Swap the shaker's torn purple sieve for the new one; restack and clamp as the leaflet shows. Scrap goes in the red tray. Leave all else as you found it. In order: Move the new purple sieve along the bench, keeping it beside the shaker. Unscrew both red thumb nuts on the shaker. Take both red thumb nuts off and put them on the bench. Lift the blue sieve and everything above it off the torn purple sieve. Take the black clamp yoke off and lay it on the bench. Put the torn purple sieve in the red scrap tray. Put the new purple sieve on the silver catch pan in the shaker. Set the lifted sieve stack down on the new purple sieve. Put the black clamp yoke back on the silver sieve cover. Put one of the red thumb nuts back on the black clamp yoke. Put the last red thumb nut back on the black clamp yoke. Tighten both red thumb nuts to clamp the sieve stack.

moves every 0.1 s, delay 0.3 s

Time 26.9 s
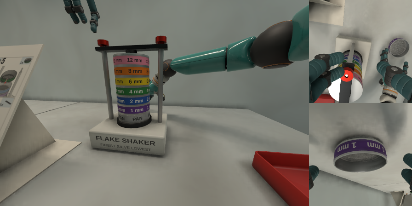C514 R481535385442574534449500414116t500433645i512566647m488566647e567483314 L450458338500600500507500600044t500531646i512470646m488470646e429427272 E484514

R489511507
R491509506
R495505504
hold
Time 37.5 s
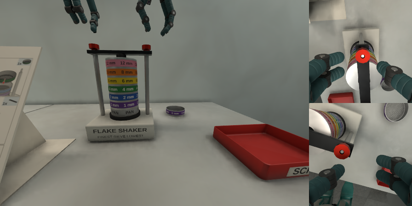C514 R501460344502600498593499537043t500469646i512530647m488529647e557422303 L450458338500600500507500600044t500531646i512470646m488470646e429427272 E484514

hold
R500500500
hold
R500502501 L500502500
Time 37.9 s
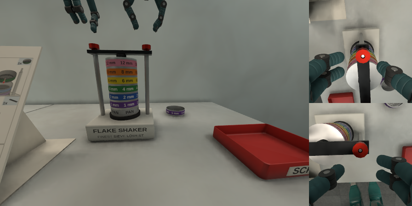C514 R494459341500600500600500506043t500469645i512530647m488529647e554420302 L450458338500600500507500600044t500531646i512470646m488470646e429427272 E484514

R500511504 L503511502
R500521507 L505521504
R500525507 L505525505
R500523505 L503523504
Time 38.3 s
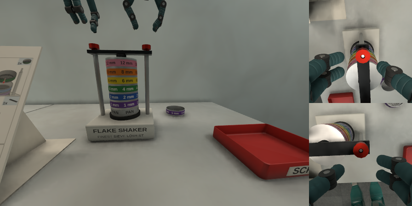C514 R494459341500600500600500507043t500469645i512530647m488529647e554420302 L450458338500600500507500600044t500531646i512470646m488470646e429427272 E484514

R500519502 L502520502
R500516500 L501517500
R500510500
L500503500
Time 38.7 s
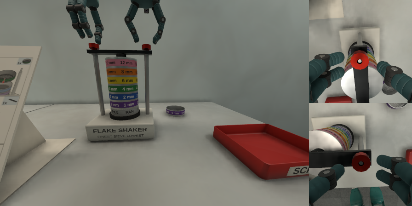C514 R494470344500600500600500507043t500469645i512530647m488529647e556425305 L452469340500600500507500600044t500531646i512470646m488470646e425433273 E484514

R500500500
hold
Rt500504500i500496500m500495500 Lt500496500i500504500m500504500
R499500500500499500500t500505500i500495500 L500501500500499500500t500495500i500505500m500505500
